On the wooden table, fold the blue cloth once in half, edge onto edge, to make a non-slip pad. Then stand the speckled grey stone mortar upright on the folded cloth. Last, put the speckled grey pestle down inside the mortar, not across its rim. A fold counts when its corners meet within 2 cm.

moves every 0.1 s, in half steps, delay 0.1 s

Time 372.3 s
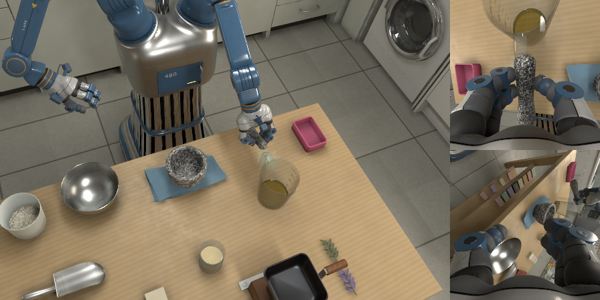C558 R419759446573568493568427492050t500463616i515535618m485536617e412666493 L548767429531590470412516455020t500522615i515480617m485479617e507681510

L412462458477502491500
L414462459477502491500
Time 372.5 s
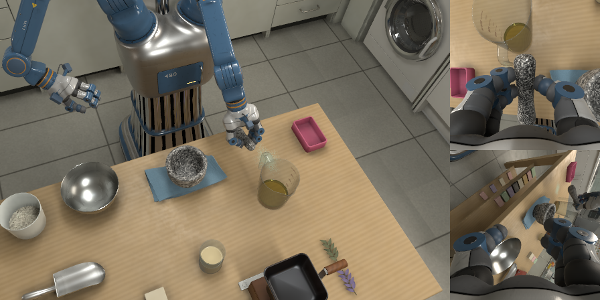C558 R419759446573568493568427492050t500463616i515535618m485536617e412666493 L536762424534585460412514454020t500522615i515480617m485479617e494681512

L414462459475502493500
L414464460475502493500
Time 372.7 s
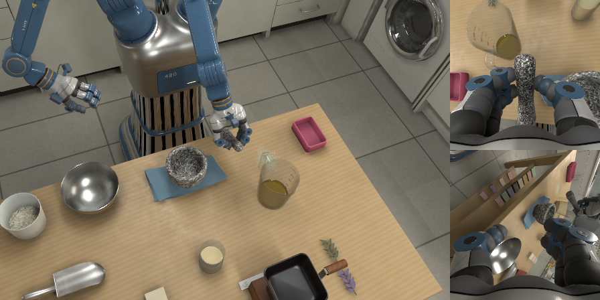C558 R419759446573568493568427492050t500463616i515535618m485536617e412666493 L528759420536581454412513453020t500522615i515480617m485479617e490682513

L414472460477502491500
L418482461481500492500
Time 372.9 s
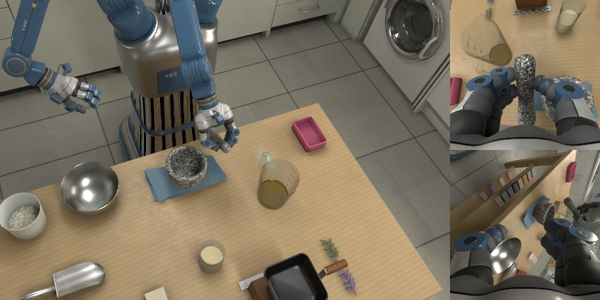C558 R419759446573568493568427492050t500463616i515535618m485536617e412666493 L519756416538575446412510453020t500522615i515480617m485479617e481684514

L429504466487500495500
L442522472490500498500
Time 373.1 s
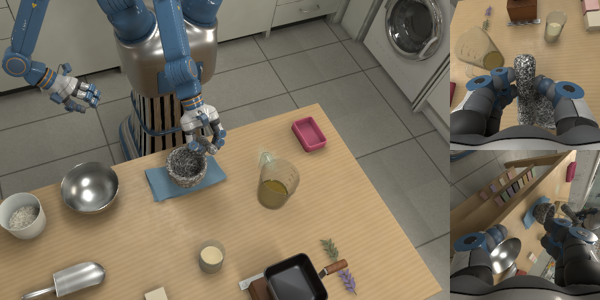C558 R419759446573568493568427492050t500463616i515535618m485536617e412666493 L510754412540570441413510452020t500522615i515480617m485479617e474689515

L463526482
L475520491
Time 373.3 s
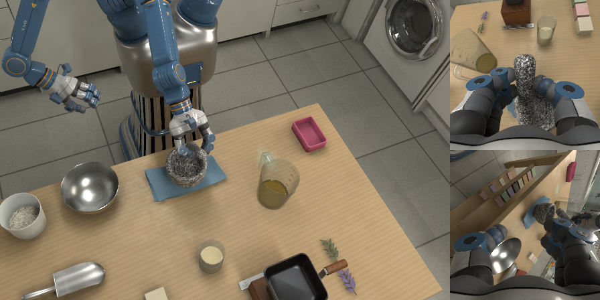C558 R419759446573568493568427492050t500463616i515535618m485536617e412666493 L503756408541567438413508452020t500522615i515480617m485479617e469694514

L491510496
L498502500500502500500
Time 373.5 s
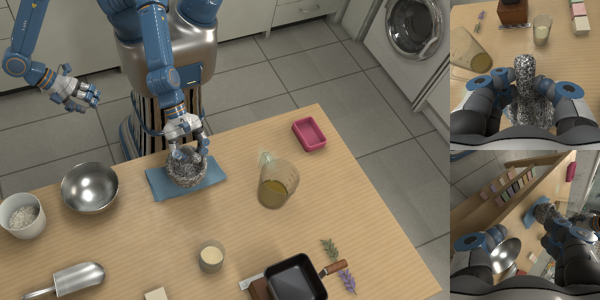C558 R419759446573568493568427492050t500463616i515535618m485536617e412666493 L500759407541567438413508452020t500522615i515480617m485479617e467697513

hold
hold
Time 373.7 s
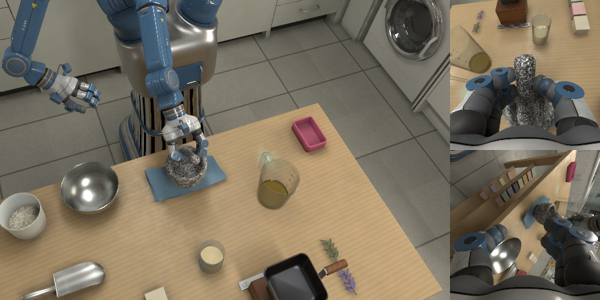C558 R419759446573568493568427492050t500463616i515535618m485536617e412666493 L500759407541567437413508452020t500522615i515480617m485479617e467698513

L498508502
L498522502
